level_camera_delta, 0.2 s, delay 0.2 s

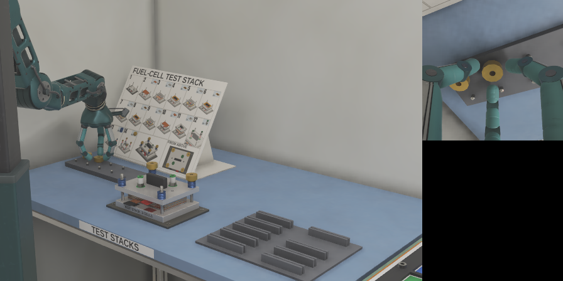R -338 608 1975, 0 100 0, -2 0 -100, 39, tips 0 -28 152, 24 14 152, -24 14 153. Base. Camera 641, 0 27 96, 100 0 0

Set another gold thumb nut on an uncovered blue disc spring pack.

R500509500500500500495t500503500i497498500m503498500 B500500500
